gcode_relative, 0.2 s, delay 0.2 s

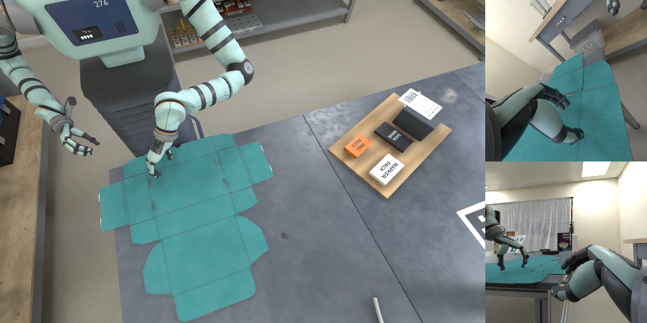R 308 -162 806, 49 73 -47, 84 -26 48, 34, tips 13 16 104, 18 62 105, 4 63 106. L 439 41 789, 0 0 -100, -65 76 0, 48, tips 12 -9 104, 17 -69 105, 3 -70 105. Base. Camera 867 176 1483, -46 14 -88, 31 95 -2

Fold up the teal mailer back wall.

T1 G91 G1 X4.7 Y-8.3 Z0.1 A5.5 B4.7 C-3.2 S34.0
T2 G91 G1 X0.0 Y0.0 Z0.0 A0.0 B0.0 C0.0 S47.9
